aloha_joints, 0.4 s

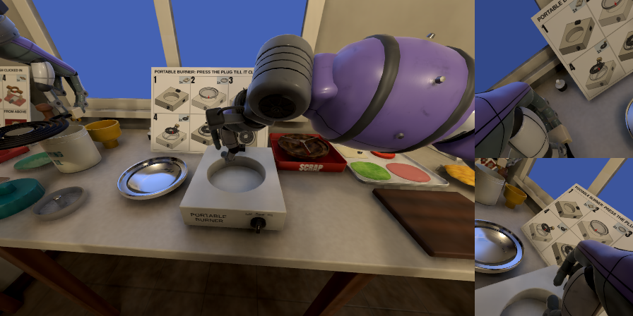R joints 137 28 -81 113 64 -70 58, 535 60 105, 17 13 -98, 82 53 21, 7, tips 18 31 106, 18 63 108, 7 44 74, -10 40 66. L joints 141 58 -63 66 77 -100 5, 580 429 192, -14 0 -99, -99 1 14, 19, tips 15 -30 124, 23 -64 125, 7 -64 124, -10 -43 56. Torso joints 256. Base. Head 3 33. Camera 219 5 298, 84 5 -54, 6 -100 0
[2.464, 1.012, -1.101, 1.160, 1.347, -1.745, 0.090, 0.20, 0.015, -0.030, 0.124, 0.023, -0.064, 0.125, 0.007, -0.064, 0.124, -0.010, -0.043, 0.056, 2.392, 0.490, -1.413, 1.969, 1.115, -1.214, 1.018, 0.08, 0.018, 0.031, 0.106, 0.018, 0.063, 0.108, 0.007, 0.044, 0.074, -0.010, 0.040, 0.066, 0.256, 0.000, 0.000, 0.000, 0.059, 0.572]

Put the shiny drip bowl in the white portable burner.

[2.468, 1.008, -1.102, 1.153, 1.347, -1.750, 0.088, 0.04, 0.017, -0.054, 0.115, 0.022, -0.055, 0.123, 0.006, -0.054, 0.121, -0.010, -0.043, 0.056, 2.408, 0.215, -1.434, 1.942, 0.964, -1.302, 1.245, 0.08, 0.017, 0.031, 0.107, 0.018, 0.063, 0.108, 0.007, 0.044, 0.074, -0.010, 0.040, 0.066, 0.255, 0.000, 0.000, 0.000, 0.058, 0.572]
